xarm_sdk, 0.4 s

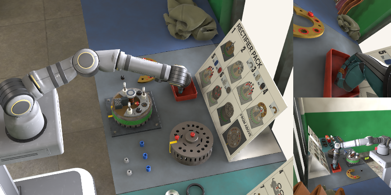R 665 68 8, 0 0 -100, 61 79 0, 4, tips 15 26 91, 15 49 92, 5 37 56. Base. Camera 315 -1001 1279, 12 64 -76, 98 -21 -2
arm.set_servo_cartesian([664.6, 67.6, 7.8, 179.8, 0.1, 142.4])
arm.set_gripper_position(46)
arm.move_thumb(15.1, 26.3, 90.8)
arm.move_index(15.1, 49.4, 92.2)
arm.move_middle(5.3, 37.1, 56.4)
base.move(0.0, 0.0, 0.0)

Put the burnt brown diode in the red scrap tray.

arm.set_servo_cartesian([664.6, 67.9, 2.4, 179.8, 0.1, 142.4])
arm.set_gripper_position(0)
arm.move_thumb(15.2, 29.5, 89.6)
arm.move_index(15.3, 46.1, 90.8)
arm.move_middle(5.3, 37.0, 56.3)
